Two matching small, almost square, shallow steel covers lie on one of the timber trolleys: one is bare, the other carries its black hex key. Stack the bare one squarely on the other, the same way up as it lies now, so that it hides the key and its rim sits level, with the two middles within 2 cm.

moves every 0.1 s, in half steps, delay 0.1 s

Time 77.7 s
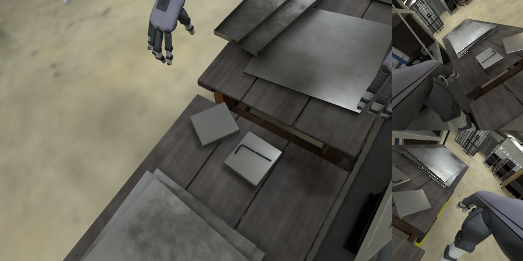C562 R465620377500600500441500419096t515488623i526605624m505606625r484606622l460602603e490512453 L572616326500600499559501581096t515512623i526395624m505394625r484394622l460398603e613535414

hold
B504497500
B513489500
B526478499
B536469499
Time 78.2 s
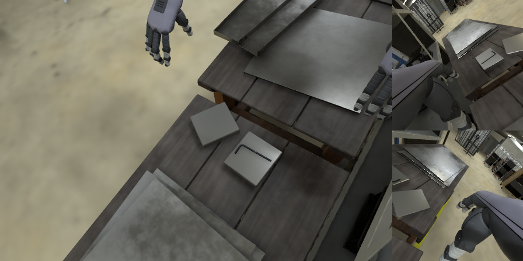C562 R461620377501600500441501419096t515488623i526605624m505606625r484606622l460602603e488512452 L568616325500600499559501581096t515512623i526395624m505394625r484394622l460398603e610535414

B541466499
B540466500
B534471500
B524480500
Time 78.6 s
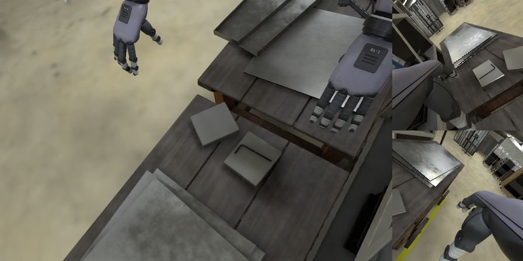C562 R439620371500600500441500419096t515488623i526605624m505606625r484606622l460602603e468512447 L546615320500600499559501581096t515512623i526395624m505394625r484394622l460398603e590535409

B511491499
hold
hold
hold
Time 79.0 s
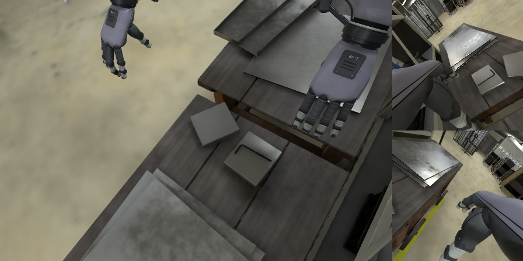C562 R433620371501600500441501419096t515488623i526605624m505606625r484606622l460602603e459512445 L540616319500600499559501580096t515512623i526395624m505394625r484394622l460398603e581535407

hold
hold
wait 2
R500502500e500502500
R500506500e500506500
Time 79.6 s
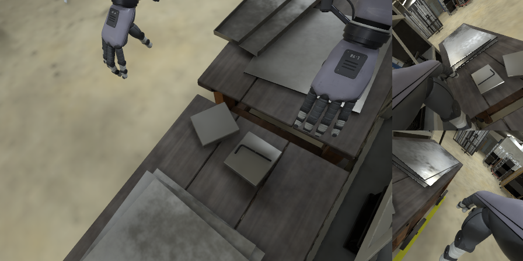C562 R433620370500600500441500419096t515488623i526605624m505606625r484606622l460602603e460512446 L540616319500600499559501580096t515512623i526395624m505394625r484394622l460398603e582535407

R500510500e500510500
R500514500e500514500 L500498500e507516506
R500518500e500518500 Le509520505
R500520500e500520500 Le510522507
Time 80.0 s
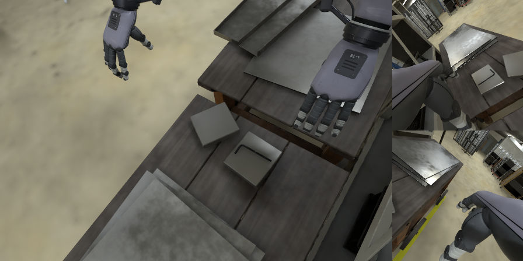C562 R433622371500600500441500419096t515488623i526605624m505606625r484606622l460602603e460514446 L540615319500600499559501580096t515512623i526395624m505394625r484394622l460398603e583538407

R500524500e500524500 Le510526507
R500528500e500526500 Le511530506
R500530500e500530500 Le511532506
R499532498e500532500 Le511534506
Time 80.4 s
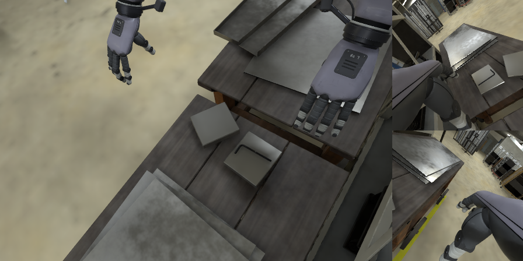C562 R433628371500600500441500419096t515488623i526605624m505606625r484606622l460602603e460519446 L540615319500600499559501580096t515512623i526395624m505394625r484394622l460398603e585543409

R500534500e500534500 Le513536505
R500538500e500536500 Le513538505
R500540500e500540500 Le512540503
R500542500e504548505 Le512542503
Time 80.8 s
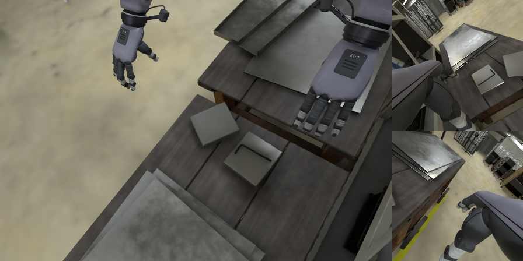C562 R433635371500600500441500419096t515488623i526605624m505606625r484606622l460602603e460526446 L540615319500600499559501580096t515512623i526395624m505394625r484394622l460398603e587550410

R499544498e506554508 Le513542501
R500546500e504552505 Le513544499
R500546500e504550505 L500498500e511542500
R499546498e504550505 Le510542498
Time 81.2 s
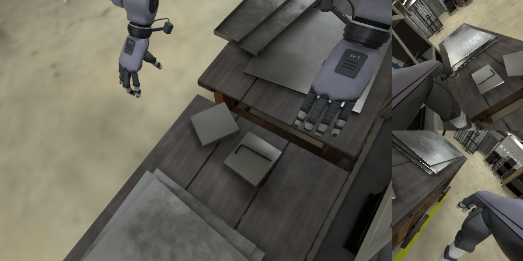C562 R434644371500600500441501420096t515488623i526605624m505606625r484606622l460602603e460536447 L540615319500600499559501580096t515512623i526395624m505394625r484394622l460398603e590559410

R500546500e503548503 Le511542495
R500548500e503550503 Le511542495
R499548498e502548504 Le508542494
R500548500e501548502 Le507542492
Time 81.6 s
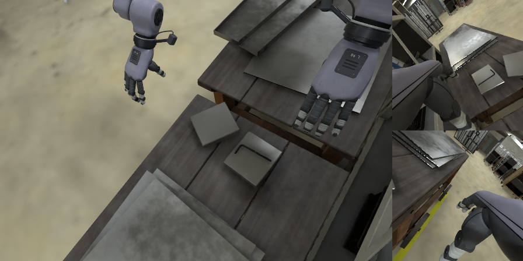C562 R433654371500600500441500420096t515488623i526605624m505606625r484606622l460602603e461547447 L540615319500600499559501580096t515512623i526395624m505394625r484394622l460398603e592569410

R500548500e501548502 Le507542492
R499548498e500546500 Le507542490
R499546498e500544500 Le506540489
R499544498e497540497 Le506540489
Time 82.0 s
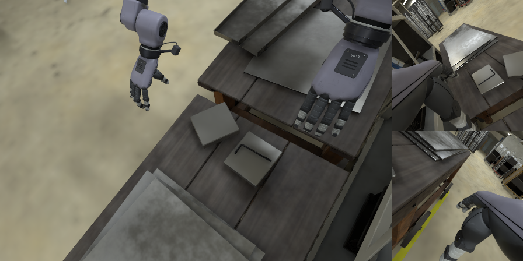C562 R434664371500600500441500420096t515488623i526605624m505606625r484606622l460602603e461557447 L540615319500600499559501580096t515512623i526395624m505394625r484394622l460398603e594578408

R500544500e495536494 L500502500e505540487
R500540500e491528489 Le505538487
R500538500e494530492 Le505536487
R499534498e498532496 Le503532488
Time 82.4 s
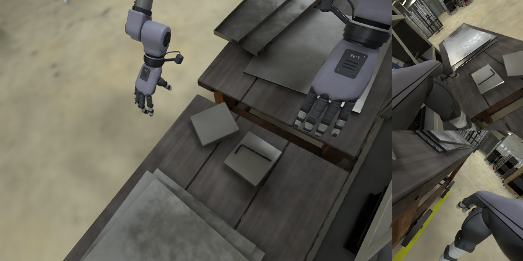C562 R433673371500600500441500419096t515488623i526605624m505606625r484606622l460602603e460565446 L540615319500600499559501580096t515512623i526395624m505394625r484394622l460398603e595586406

R500534500e500534500 Le503530488
R500532500e500530500 Le501526488
R500528500e500530500 Le501524488
R500526500e500526500 Le502522490
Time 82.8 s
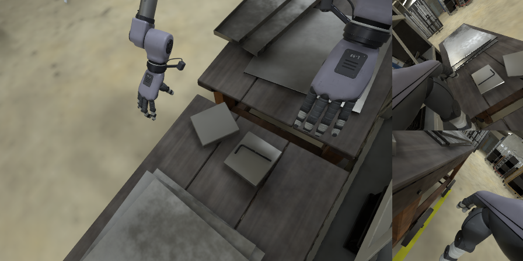C562 R433680370500600500441500419096t515488623i526605624m505606625r484606622l460602603e460571445 L540615319500600499559501580096t515512623i526395624m505394625r484394622l460398603e596593403

R500522500e500522500 Le500518491
R500518500e500518500 L500502500e501516493
R500514500e500516500 Le499512494
R500512500e500512500
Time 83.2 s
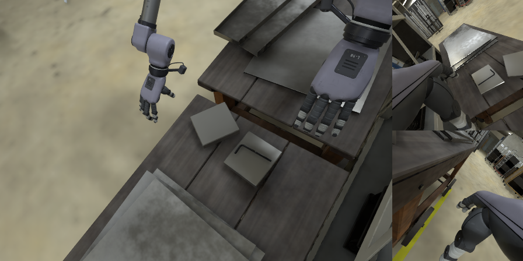C562 R433684370500600500441500419096t515488623i526605624m505606625r484606622l460602603e460576445 L540615319500600499559501580096t515512623i526395624m505394625r484394622l460398603e596597401

R501510502e500510500
Re500506500
R500502500e501502502
hold
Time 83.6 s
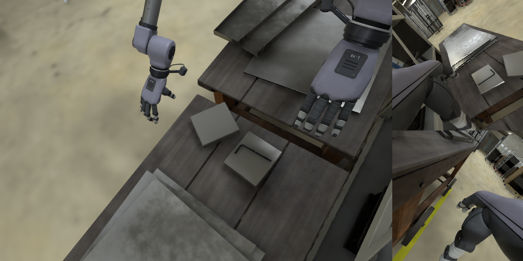C562 R433686370500600500441500419096t515488623i526605624m505606625r484606622l460602603e460578445 L540615319500600499559501580096t515512623i526395624m505394625r484394622l460398603e596598400

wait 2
Lt500501500i500498500
Lt500507497i501491495m500495497r500498499
Lt500516492i502481489m500490494r499492495l499495497
Lt500520488i503477484m500482488r498483489l497487490
Lt500518487i502481484m500482487r498481487l496481483
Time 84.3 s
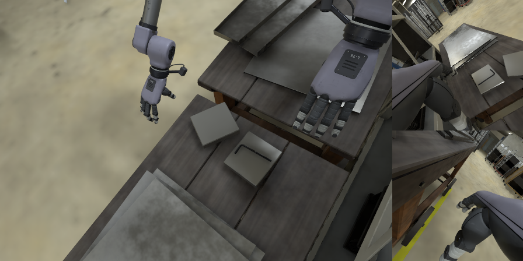C562 R433686370500600500441500419096t515488623i526605624m505606625r484606622l460602603e460578445 L540615319500600499559501580096t515523618i527384620m505387621r483389619l460395601e596598400

Li501490489m500483486r498482486l496482482
Lt500505495i501495493m500491492r499490491
Lm500495495r499494494
hold
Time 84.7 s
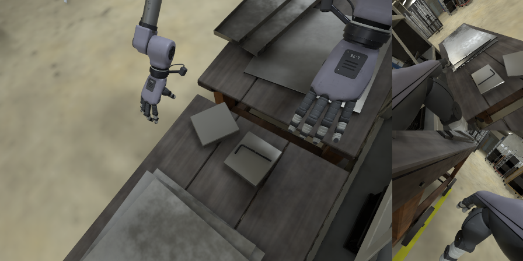C562 R433686370500600500441500419096t515488623i526605624m505606625r484606622l460602603e460578445 L540616319500600499559501580096t515537607i529369605m505368606r481369604l455376583e596598400

L496502502
L492506501500502500500
L485510505500506500500i500500501m500500501r500501500
L474516510500508500500
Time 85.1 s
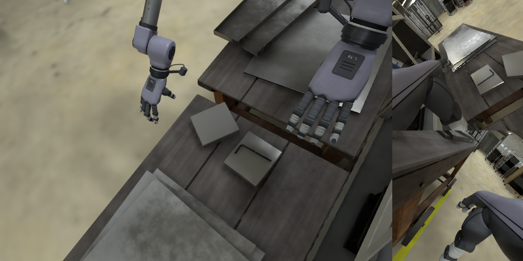C562 R433686370500600500441500420096t515488623i526605624m505606625r484606622l460602603e460578446 L539616319500600499560501580096t515537607i529368604m505367605r481367602l455375582e595599401

L462524513500510500500i500501501m500501501r500501501l500501501
L450532516500512500500i500501501
L441536516500514500500i500502501m500502501r500501502l500501501
L438538517500516500500
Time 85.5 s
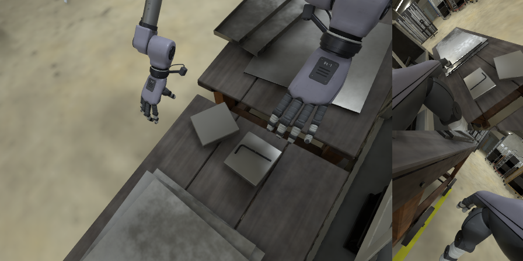C562 R433686370500600500441500419096t515488623i526605624m505606625r484606622l460602603e460578446 L531622322500600499566501575096t515537607i529369605m505368606r481368603l455376583e587601404

L432544520500518500500t500499501m500499500r500502502l500501502
L428546521500520500500t500496503i500501501m500501500
L425548523500520500500t500499501i500500501m500501502r500502501l500499500
L423550524500520500500i500499500m500501501l500501501
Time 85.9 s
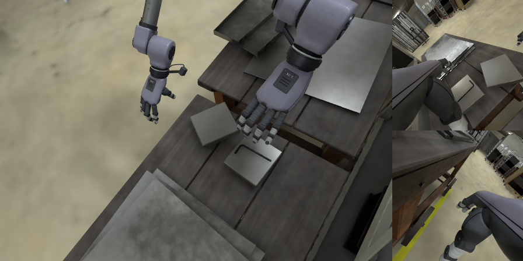C562 R433686370500600500441500420096t515488623i526605624m505606625r484606622l460602603e460578446 L516631326500600500576500565096t515535609i529370606m505369607r481370605l455377584e573602409

L423548524498520501500t500497502i500502501m500502501r500502502l500502502
L424548521498520501500t500499500i500503502m500503502
L428546520500520500500t500498502m500501501r500502502l500500501
L432546520501520502500t500500499i500500501
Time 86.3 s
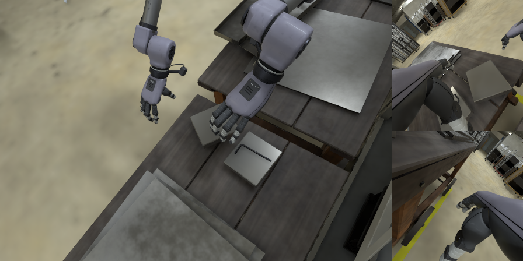C562 R433686371500600500441500420096t515488623i526605624m505606625r484606622l460602603e460578446 L500641331500600499585500553096t515534609i529372608m505371609r482372607l456381589e560600412

L438540519499518503500t501500500
L443536519498516501500t500497502i500501500m500501500
L449532519500512500500t500499500i500502501m500501501r500501501
L458528515500510500500t500499501i500501501m500499500l500500501
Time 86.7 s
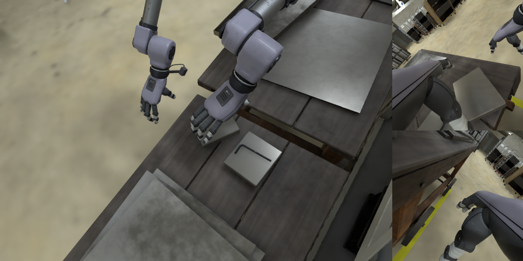C562 R433686370500600500441500419096t515488623i526605624m505606625r484606622l460602603e460578446 L487650335500600499591501542096t515532610i528373609m505371609r482373607l456380588e552597412

L467522510500508500500t500497502i500502502m500501501
L478516505500506500500t500501499i500500501m500501501
L488508503t500501499i500501501m500503502
hold
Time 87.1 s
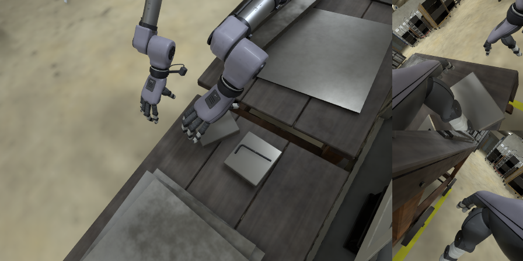C562 R433686370500600500441500420096t515488623i526605624m505606625r484606622l460602603e460578446 L481654337500600500593500537096t515531611i528374610m505372610r482374608l456381590e547595411

Lm500501501
L500500500
hold
L500502500i500501501m500501501r500501500l500499499
L500506500
L500514500t500499501r500501501l500501500
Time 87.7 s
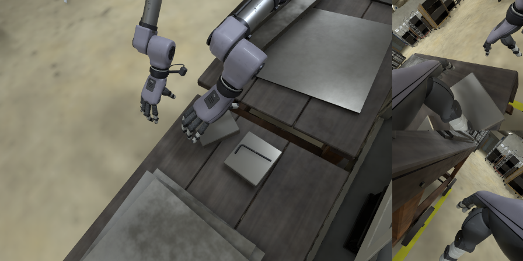C562 R433686370500600500441500419096t515488623i526605624m505606625r484606622l460602603e460578446 L481654337500600500593500537096t515532610i528375611m505374612r482374608l456381589e546595411

L499520498t500495503i500502501m500501500l500501501
L500522500500502500500t500499501i500501500r500502502l500501501
L503522501t500497502i500503502m500501501
L503524501t500501501i500500501
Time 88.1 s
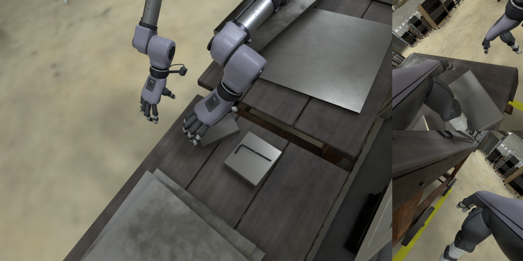C562 R433686370500600500441500420096t515488623i526605624m505606625r484606622l460602603e460578446 L481658337500600500593500536096t515530612i528377612m505375612r482376610l457382590e546594410

L503526501t500499502i500499500m500499500r500501501l500501501
L501520502t500496503i500501500m500501500r500501501l500502502
L501516502t500501501i500502501m500501501l500501501
Lt500499500m500501500r500503502l501503503
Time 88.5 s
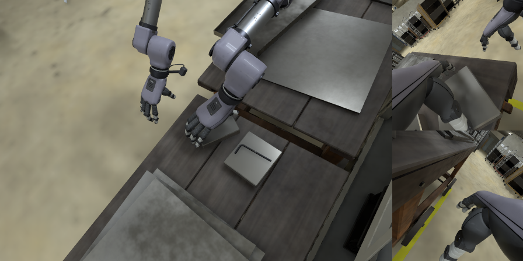C562 R433686370500600500441500419096t515488623i526605624m505606625r484606622l460602603e460578446 L481663337500600500593500536096t515528614i528377613m505375613r482377611l457383592e547594409

L498506501t500496502i500503502m500501501r500505503l501504503
L498502501m500501500
Lr500502502l500502502
Lt500495503
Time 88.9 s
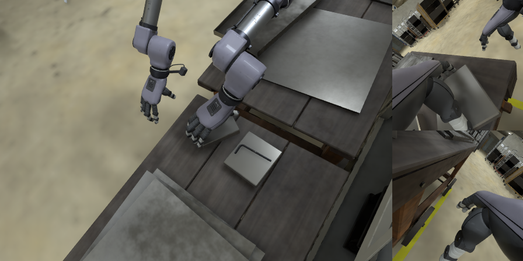C562 R434686370500600500441500419096t515488623i526605624m505606625r484606622l460602603e460578446 L481664337500600500593500536096t515529614i528380615m505377614r483382614l458387595e546594409

L498502501
Lt500496502i500501501m500501501r500501501
Lt500497502i500503502m500502502r500503502l500502501
Lt500495503i500504503m500503503r500503502l501503502
